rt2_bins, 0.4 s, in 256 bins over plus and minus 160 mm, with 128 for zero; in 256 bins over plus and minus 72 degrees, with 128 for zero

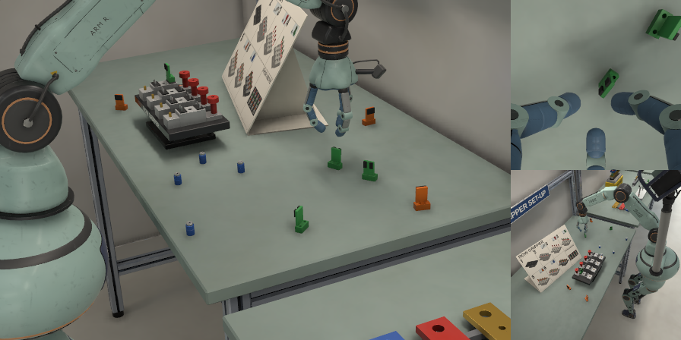R 578 16 88, -1 1 -100, -85 -52 0, 32, tips 0 -24 147, 21 12 147, -21 12 146. Base. Camera -128 -1337 724, 33 84 -43, 92 -39 -6

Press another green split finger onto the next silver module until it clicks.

0 132 123 113 128 128 123 198 128 128 128 128 128 128 128 128 128 128 128 128
